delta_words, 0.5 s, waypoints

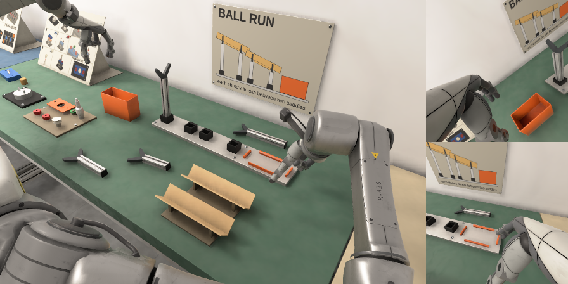R 189 501 592, -44 88 17, 64 18 75, 104, tips 9 -10 133, 26 112 135, 7 113 135, -11 44 71. L -386 373 1014, -1 100 0, -59 0 -81, 69, tips 12 -8 134, 25 -94 135, 7 -94 135, -11 -44 71. Base. Camera 1387, 1 58 81, 100 -1 0

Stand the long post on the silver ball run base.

R left 64 down 30 away 197 tipnear 12 ccw 8 tipright 16t500500500i500500500r500500500 L left 1 down 1 away 1 tipaway 0 close 1t500500500i500500500m500500500r500500500 B500500500
